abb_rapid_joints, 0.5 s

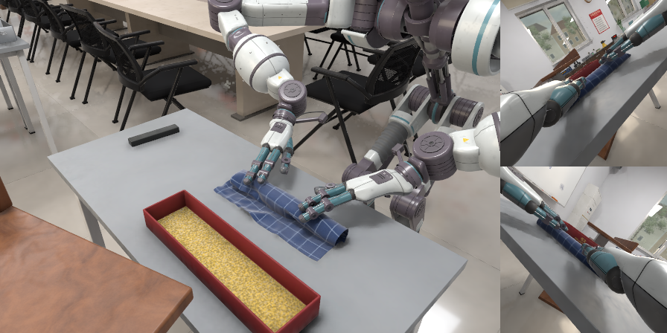R joints 130 45 -119 127 8 -55 97, 708 -34 758, 36 15 -92, 85 35 39, 35, tips 72 128 92, 37 178 119, 7 189 127. L joints -45 114 56 127 7 -37 88, 707 206 757, 36 -14 -92, -86 35 -38, 36, tips 72 -128 92, 37 -178 118, 6 -189 126. Torso joints 278. Base. Camera 1303 580 1363, -54 -64 -55, -76 65 -2
T_ROB_R: MoveAbsJ [130.3,44.8,-118.8,126.7,8.4,-55.0,97.4], vmax, fine, tool0;
T_ROB_R: g_MoveTo 35.2;
T_ROB_R: Set_thumb [72.3,127.7,91.6];
T_ROB_R: Set_index [37.4,177.9,118.8];
T_ROB_R: Set_middle [6.8,188.7,127.5];
T_ROB_L: MoveAbsJ [-45.2,113.7,55.6,126.8,6.7,-36.5,88.3], vmax, fine, tool0;
T_ROB_L: g_MoveTo 35.6;
T_ROB_L: Set_thumb [72.3,-127.6,92.1];
T_ROB_L: Set_index [37.4,-178.3,118.0];
T_ROB_L: Set_middle [6.0,-189.1,125.8];
Set_torso [278.1];
Set_base [0.0,0.0,0.0];

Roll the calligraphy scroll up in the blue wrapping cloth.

T_ROB_R: MoveAbsJ [130.0,43.4,-119.2,123.1,9.5,-52.6,97.4], vmax, fine, tool0;
T_ROB_R: g_MoveTo 33.9;
T_ROB_R: Set_thumb [71.6,128.0,91.7];
T_ROB_R: Set_index [36.6,175.2,121.7];
T_ROB_R: Set_middle [6.1,192.9,120.1];
T_ROB_L: MoveAbsJ [-46.1,115.9,55.8,123.5,6.9,-35.3,89.0], vmax, fine, tool0;
T_ROB_L: g_MoveTo 33.8;
T_ROB_L: Set_thumb [72.3,-127.7,92.0];
T_ROB_L: Set_index [37.2,-174.4,122.1];
T_ROB_L: Set_middle [6.1,-189.2,126.1];
Set_torso [280.0];
Set_base [0.1,0.1,0.0];
